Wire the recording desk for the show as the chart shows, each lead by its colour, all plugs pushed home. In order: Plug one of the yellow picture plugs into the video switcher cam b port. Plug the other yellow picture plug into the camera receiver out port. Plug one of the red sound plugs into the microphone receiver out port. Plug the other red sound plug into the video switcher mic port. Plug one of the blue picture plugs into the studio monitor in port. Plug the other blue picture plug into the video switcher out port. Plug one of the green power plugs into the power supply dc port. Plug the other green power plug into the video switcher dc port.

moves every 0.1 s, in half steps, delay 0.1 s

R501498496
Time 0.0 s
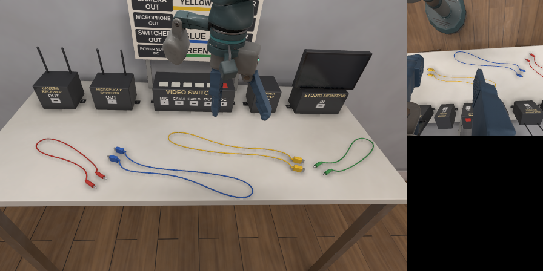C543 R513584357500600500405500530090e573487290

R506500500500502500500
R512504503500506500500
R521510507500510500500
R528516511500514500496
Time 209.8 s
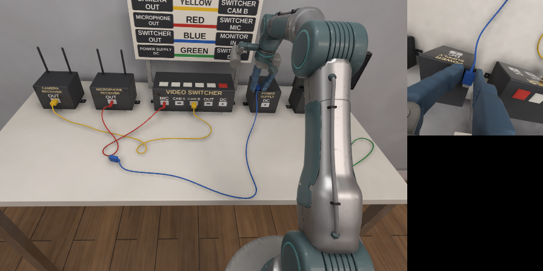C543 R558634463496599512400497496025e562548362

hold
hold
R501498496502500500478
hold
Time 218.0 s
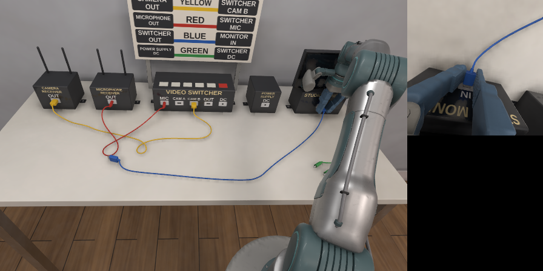C543 R631652456494600505400494496019e597564368

hold
R499496506
R498496508
hold
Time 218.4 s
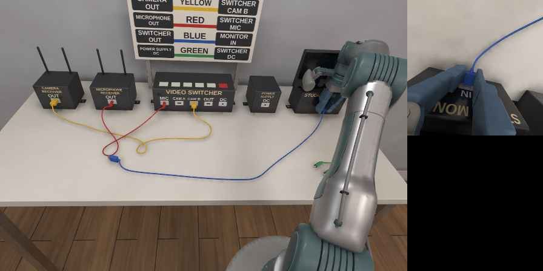C543 R631652456494600505400494496019e597565369

R498498500500500500500
hold
hold
R498496500
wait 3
R498496500502502499500
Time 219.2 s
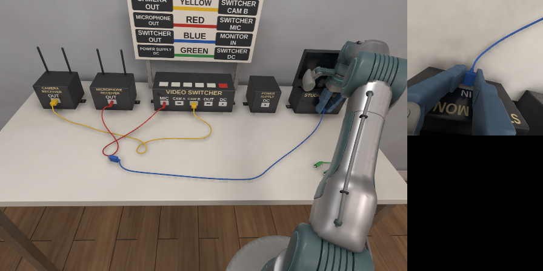C543 R631652457494600505400494496019e597565369

R498496501
hold
R497494503500500500500
hold
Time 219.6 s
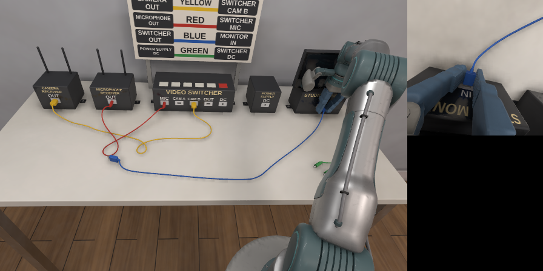C543 R631652457494600506400495496019e597565368

R499494506
hold
R498494508
hold
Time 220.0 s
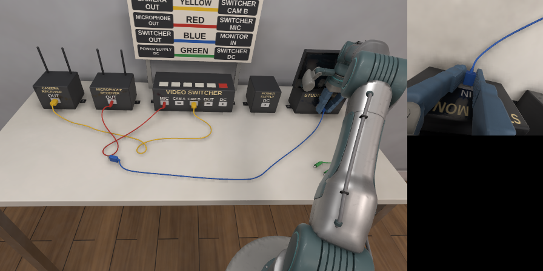C543 R631652457494600505400494496019e597565369

R498494510
R498496510
R498496510
R496496509
R496496509
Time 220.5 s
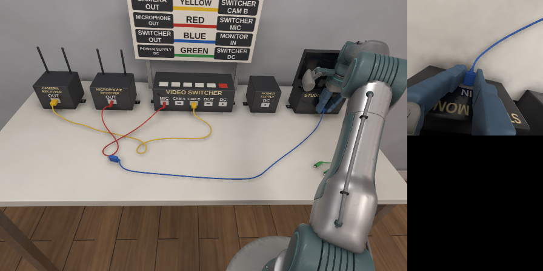C543 R631652457494600506400494495019e597565369

R496496509
R496496509
R496496509
hold
R498498500500502500500
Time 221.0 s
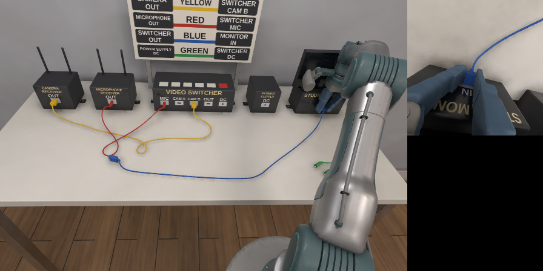C543 R631652458494600507400494494019e597566369

R496496499498502500500
hold
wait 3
R496496499498504500500
hold
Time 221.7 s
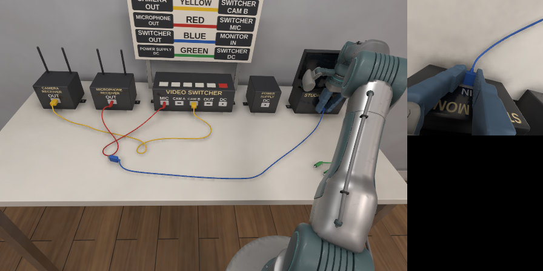C543 R631652458494600507400494494019e597565368

R496496499500504500500
hold
R496496499502502500500
R496496499502502500500
